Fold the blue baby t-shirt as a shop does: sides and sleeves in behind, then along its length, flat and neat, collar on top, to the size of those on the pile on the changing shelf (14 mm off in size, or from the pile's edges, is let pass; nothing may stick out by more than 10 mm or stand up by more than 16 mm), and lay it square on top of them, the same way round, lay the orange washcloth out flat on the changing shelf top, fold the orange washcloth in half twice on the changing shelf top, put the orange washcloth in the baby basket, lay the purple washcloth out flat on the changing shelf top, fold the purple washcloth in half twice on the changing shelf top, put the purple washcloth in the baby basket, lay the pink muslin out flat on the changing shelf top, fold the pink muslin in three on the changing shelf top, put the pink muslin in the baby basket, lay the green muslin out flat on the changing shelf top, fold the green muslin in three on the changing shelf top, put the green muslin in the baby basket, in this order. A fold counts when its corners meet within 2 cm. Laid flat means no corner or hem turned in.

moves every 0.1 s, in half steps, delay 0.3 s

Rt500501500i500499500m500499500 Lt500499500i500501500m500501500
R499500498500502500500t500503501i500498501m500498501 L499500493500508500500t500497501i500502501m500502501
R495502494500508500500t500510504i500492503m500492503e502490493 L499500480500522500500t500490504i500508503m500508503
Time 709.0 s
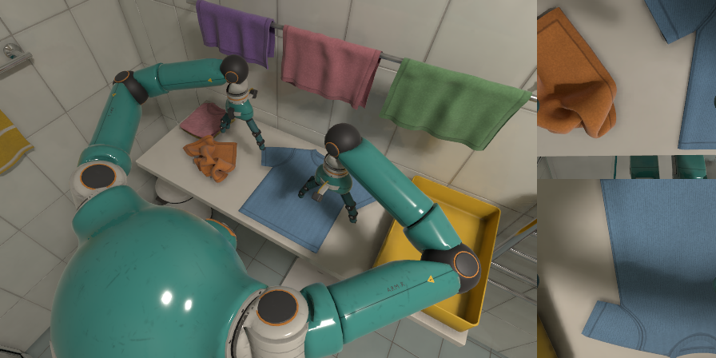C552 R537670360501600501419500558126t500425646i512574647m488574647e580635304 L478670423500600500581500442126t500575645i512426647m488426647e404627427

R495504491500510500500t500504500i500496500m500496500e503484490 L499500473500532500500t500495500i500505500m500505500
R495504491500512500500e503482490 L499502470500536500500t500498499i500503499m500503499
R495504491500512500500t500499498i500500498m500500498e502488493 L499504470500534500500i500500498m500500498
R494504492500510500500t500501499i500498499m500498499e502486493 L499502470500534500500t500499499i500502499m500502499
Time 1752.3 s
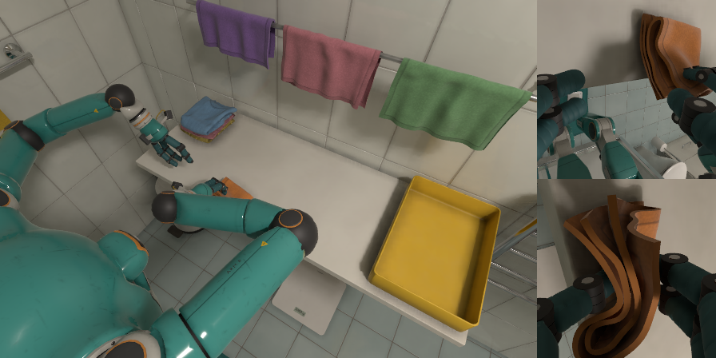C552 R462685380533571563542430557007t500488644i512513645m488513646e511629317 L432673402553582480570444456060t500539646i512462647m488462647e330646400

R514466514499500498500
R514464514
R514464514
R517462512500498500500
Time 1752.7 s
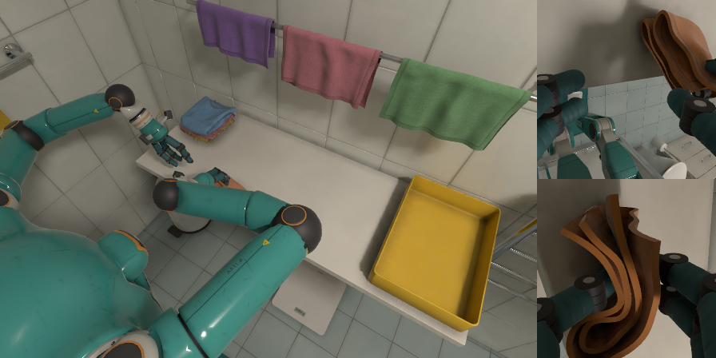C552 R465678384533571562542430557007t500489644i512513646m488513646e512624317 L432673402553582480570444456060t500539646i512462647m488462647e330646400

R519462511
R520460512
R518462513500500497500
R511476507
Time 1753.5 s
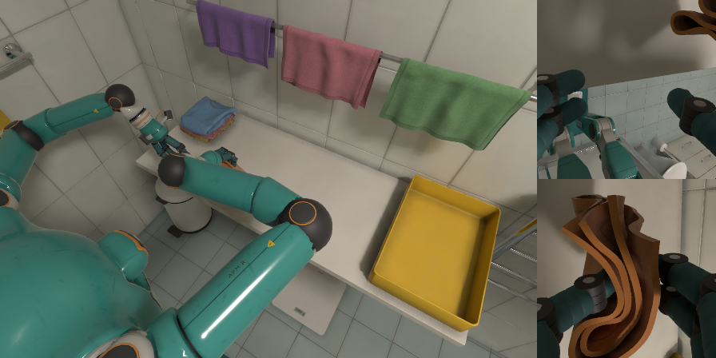C552 R471664388533571562540429558007t500489644i512513646m488513646e515615313 L432673402553582480570444456060t500539646i512462647m488462647e330646400

hold
hold
hold
hold
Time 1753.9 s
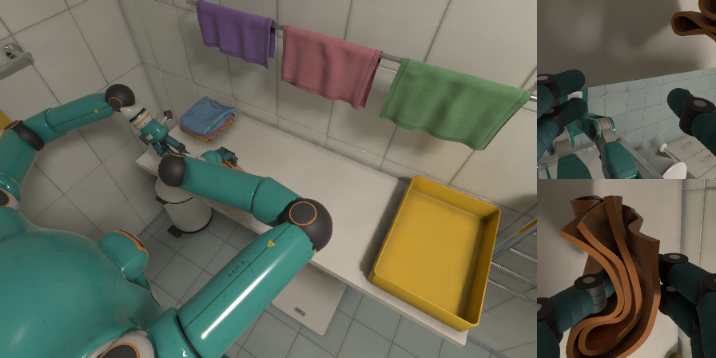C552 R471664388534571562541429558007t500489644i512513646m488513646e515615313 L432673402553582480570444456060t500539646i512462647m488462647e330646400

hold
hold
hold
hold
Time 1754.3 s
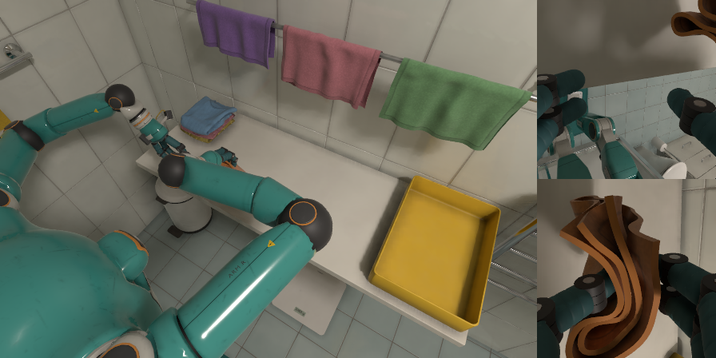C552 R471664388534571563541429558007t500489644i512513646m488513646e515615313 L432673402553582480570444456060t500539646i512462647m488462647e330646400

hold
hold
hold
hold
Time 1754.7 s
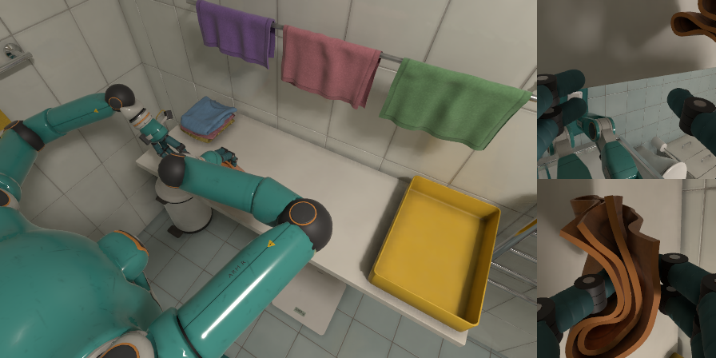C552 R471664388533571562541429558007t500489644i512513646m488513646e515615313 L432673402553582480570444456060t500539646i512462647m488462647e330646400

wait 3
R535494480
R568486461
R585482453
R584484451
R582484452
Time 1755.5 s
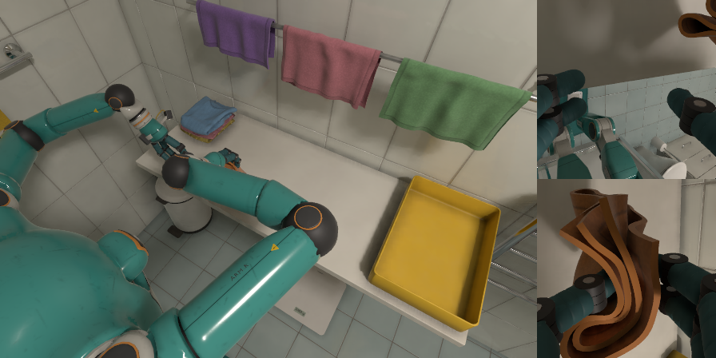C552 R476663385534570562541429558007t500489644i512513646m488513646e517614311 L432673403553582479570444456060t500539646i512462647m488462647e330646400

R581484454
R583482454500500500500
R585484453
R582484452
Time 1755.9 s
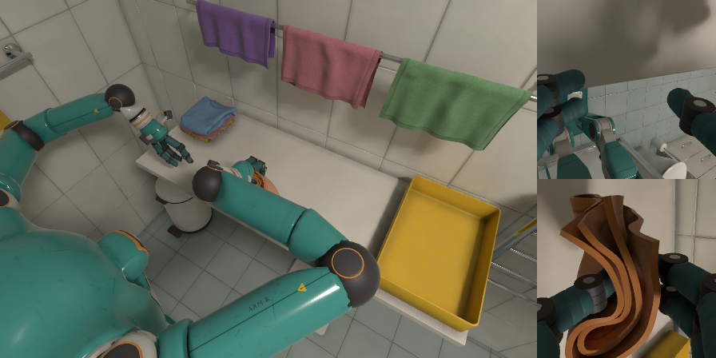C552 R495660373533571562541430558007t500489644i512513646m488513646e530611287 L432673402553582480570444456060t500539646i512462647m488462647e330646400

R576484457
R550490473
R518496491
hold
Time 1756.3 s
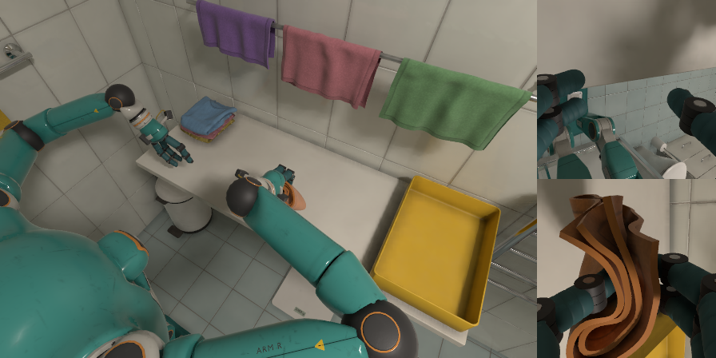C552 R513656363533571562541430558007t500489644i512513646m488513646e535608265 L432673402553582480570444456060t500539646i512462647m488462647e330646400

hold
hold
hold
hold
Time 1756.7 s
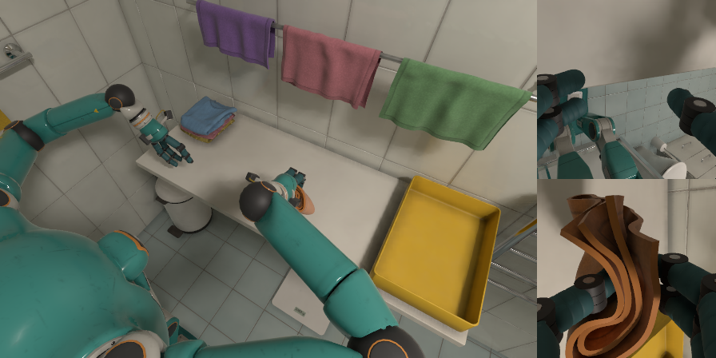C552 R515656362533571562541430558007t500489644i512513646m488513646e535607262 L432673402553582480570444456060t500539646i512462647m488462647e330646400

B501499500
B504496500
B510490500
B516483500
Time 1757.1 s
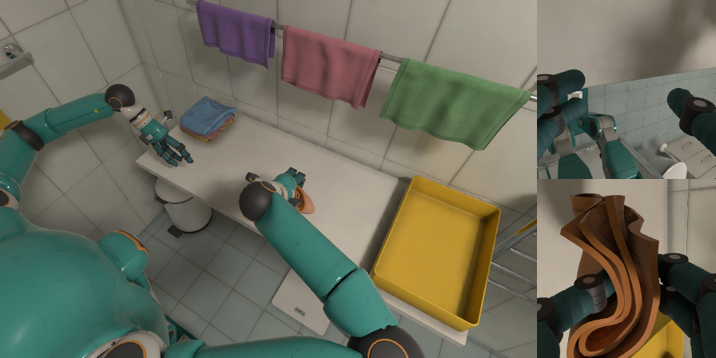C552 R515656362533571562541430558007t500489644i512513646m488513646e535607263 L432673402553582480570444456060t500539646i512462647m488462647e331646400

B521477500
B526473500
B529469500
B531467500
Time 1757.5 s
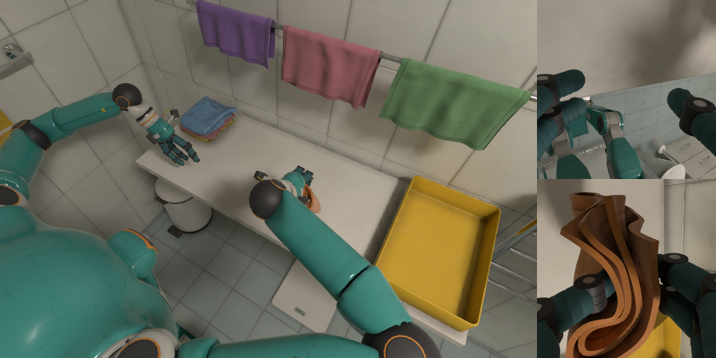C552 R522655363533571562541430558007t500489644i512513646m488513646e540607263 L439673403553582480570444456060t500539646i512462647m488462647e336646401

B533465499
B533465499
B532466500
B529469500
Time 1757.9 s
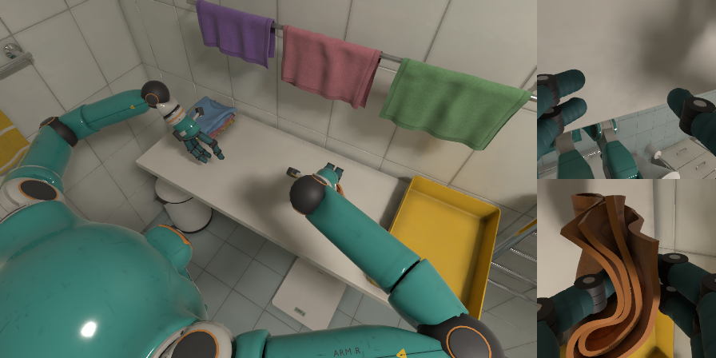C552 R543656365533571562541430558007t500489644i512513646m488513646e563607266 L460673406553582480570444456060t500539646i512462647m488462647e359646404

B526473500
B522477500
B517482500
B511488500
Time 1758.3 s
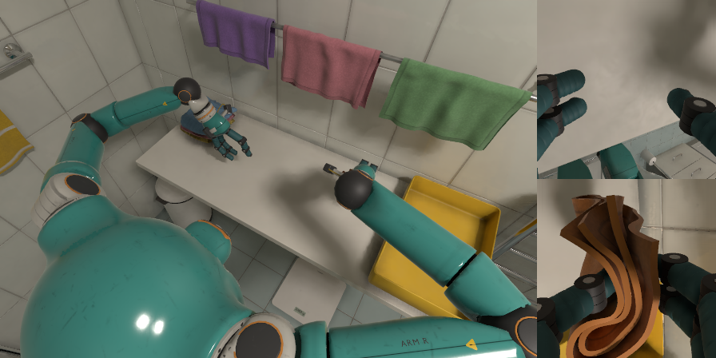C552 R562656368533571562541430558007t500489644i512513646m488513646e581607269 L479673409553583479570444456060t500539646i512462647m488462647e377646407

B505495500
hold
hold
hold
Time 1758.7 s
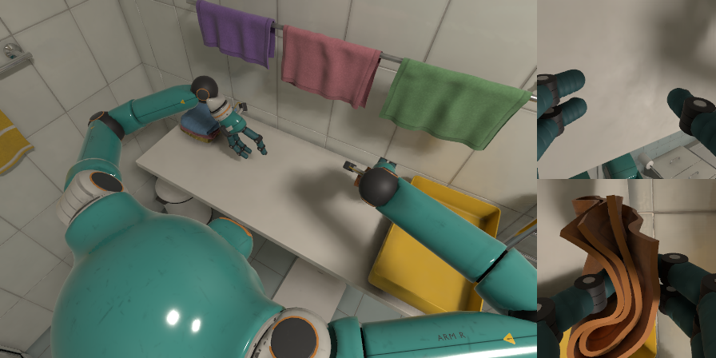C552 R570656369533571562541430558007t500489644i512513646m488513646e589607270 L487673410552583479570444456060t500539646i512462647m488462647e385646408

hold
hold
hold
R531498488
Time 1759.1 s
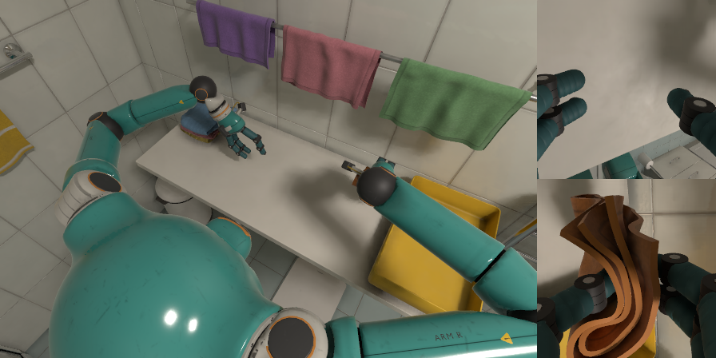C552 R569656369533571562541430558007t500489644i512513646m488513646e589607270 L486673410553582479570444456060t500539646i512462647m488462647e385646408

R565500476499500498500
R580500469500500497500
R577500472500500497500
R577498475500500497500
